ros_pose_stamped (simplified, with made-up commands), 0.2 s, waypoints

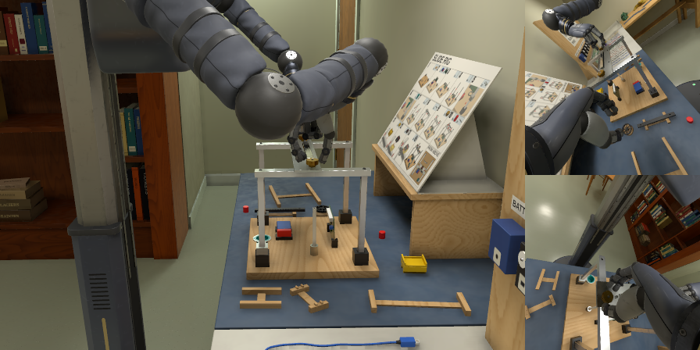R 363 -115 1082, 0 0 -100, -86 50 0, 31, tips 15 24 125, 24 70 126, 6 70 125, -10 40 66, -21 39 59. L 358 262 1042, 2 -14 -99, -14 98 -14, 33, tips 15 -23 124, 23 -70 125, 6 -71 125, -10 -40 66, -22 -39 59. Base. Camera 251 -1112 1362, 1 95 -30, 100 -2 -2
right_pose: {position: {x: 0.3629, y: -0.1153, z: 1.0820}, orientation: {x: -0.498, y: 0.867, z: 0.001, w: 0.002}}
right_gripper: {position: 0.0311}
right_thumb: {thumb_x: 0.0149, thumb_y: 0.0237, thumb_z: 0.1245}
right_index: {index_x: 0.0237, index_y: 0.0699, index_z: 0.1256}
right_middle: {middle_x: 0.0064, middle_y: 0.0695, middle_z: 0.1251}
right_ring: {ring_x: -0.0095, ring_y: 0.0404, ring_z: 0.0656}
right_little: {little_x: -0.0212, little_y: 0.0387, little_z: 0.0593}
left_pose: {position: {x: 0.3584, y: 0.2619, z: 1.0418}, orientation: {x: -0.071, y: 0.995, z: -0.070, w: 0.004}}
left_gripper: {position: 0.0326}
left_thumb: {thumb_x: 0.0148, thumb_y: -0.0229, thumb_z: 0.1241}
left_index: {index_x: 0.0235, index_y: -0.0704, index_z: 0.1253}
left_middle: {middle_x: 0.0062, middle_y: -0.0705, middle_z: 0.1254}
left_ring: {ring_x: -0.0101, ring_y: -0.0405, ring_z: 0.0659}
left_little: {little_x: -0.0215, little_y: -0.0389, little_z: 0.0594}
base: {forward: 0.0000, left: 0.0000, turn_left: 0.000}

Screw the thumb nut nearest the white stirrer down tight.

right_pose: {position: {x: 0.3630, y: -0.1159, z: 1.0774}, orientation: {x: -0.498, y: 0.867, z: 0.001, w: 0.003}}
right_gripper: {position: 0.0317}
right_thumb: {thumb_x: 0.0146, thumb_y: 0.0234, thumb_z: 0.1245}
right_index: {index_x: 0.0238, index_y: 0.0704, index_z: 0.1256}
right_middle: {middle_x: 0.0064, middle_y: 0.0693, middle_z: 0.1250}
right_ring: {ring_x: -0.0095, ring_y: 0.0405, ring_z: 0.0656}
right_little: {little_x: -0.0211, little_y: 0.0387, little_z: 0.0593}
left_pose: {position: {x: 0.3581, y: 0.2613, z: 1.0422}, orientation: {x: -0.071, y: 0.995, z: -0.070, w: 0.004}}
left_thumb: {thumb_x: 0.0150, thumb_y: -0.0235, thumb_z: 0.1241}
left_index: {index_x: 0.0234, index_y: -0.0696, index_z: 0.1253}
left_middle: {middle_x: 0.0062, middle_y: -0.0706, middle_z: 0.1253}
left_ring: {ring_x: -0.0101, ring_y: -0.0405, ring_z: 0.0660}
left_little: {little_x: -0.0212, little_y: -0.0391, little_z: 0.0588}
